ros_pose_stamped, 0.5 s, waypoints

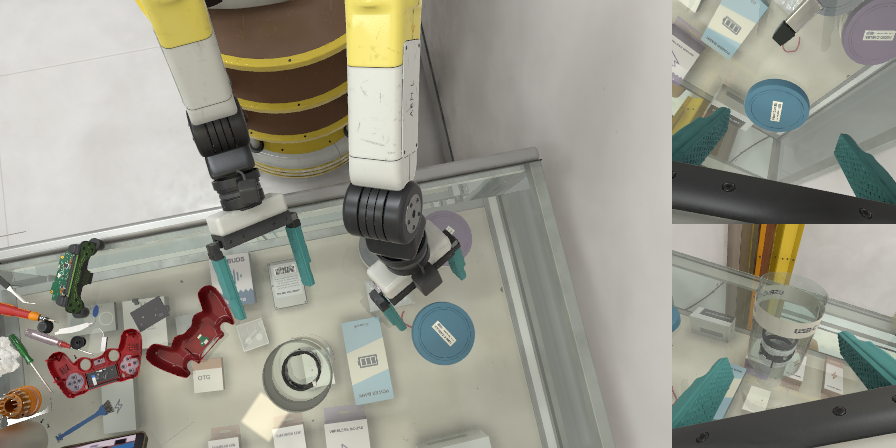R 716 -90 127, 92 9 -39, 27 -86 42, 110. L 765 141 117, 41 25 -88, -48 88 3, 110. Camera 767 5 974, -16 2 -99, 19 98 -1
right_pose: {position: {x: 0.7165, y: -0.0899, z: 0.1275}, orientation: {x: 0.798, y: 0.238, z: 0.544, w: 0.104}}
right_gripper: {position: 0.1100}
left_pose: {position: {x: 0.7648, y: 0.1410, z: 0.1168}, orientation: {x: -0.238, y: 0.939, z: 0.074, w: 0.236}}
left_gripper: {position: 0.1100}

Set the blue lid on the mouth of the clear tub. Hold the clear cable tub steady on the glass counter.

right_pose: {position: {x: 0.7383, y: -0.0870, z: 0.1048}, orientation: {x: 0.767, y: 0.040, z: 0.640, w: -0.030}}
left_pose: {position: {x: 0.7820, y: 0.1377, z: 0.0747}, orientation: {x: -0.278, y: 0.915, z: 0.087, w: 0.279}}
